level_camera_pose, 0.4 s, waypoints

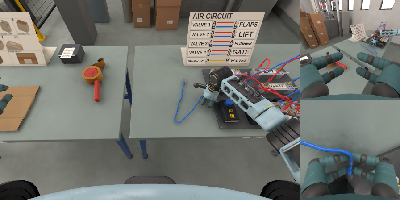R 311 652 422, 9 99 13, 35 -15 92, 0, tips 19 -6 109, 19 8 109, -19 13 110, -19 -14 109. L -400 314 251, 71 21 67, 68 -1 -73, 26, tips 19 21 109, 19 -21 109, -19 -21 109, -19 21 109. Base. Head 0 57. Camera 1478, 0 84 54, 100 0 0
R578663355509599513535485592000t500500500i500500500m500500500r500500500 L400578313571521567568499427026t500500500i500500500m500500500r500500500 B500500500 E500500

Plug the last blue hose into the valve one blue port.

Rt500505500i500495499m500500499r500500499 L400578313571521567568499427027t500501500i500499500 E499500
